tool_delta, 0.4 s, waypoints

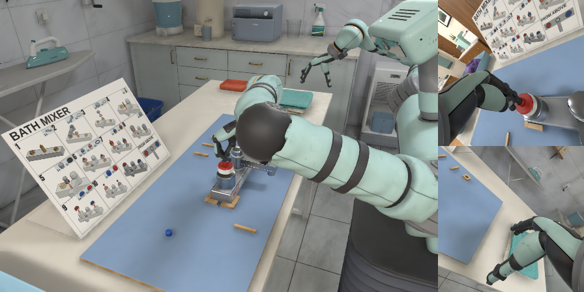R 342 399 1145, 0 100 0, -82 0 57, 81, tips 13 -10 103, 20 89 104, 6 90 105. L 5 454 724, 0 100 0, 96 0 28, 0, tips 12 -46 100, 19 -38 104, 4 -33 100. Base. Camera 587, -1 50 87, 100 3 0

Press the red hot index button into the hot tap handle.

R500500499t500500500i500500500m500500500 L501500494500500500501t501512502i502490501m501485504 B500500500
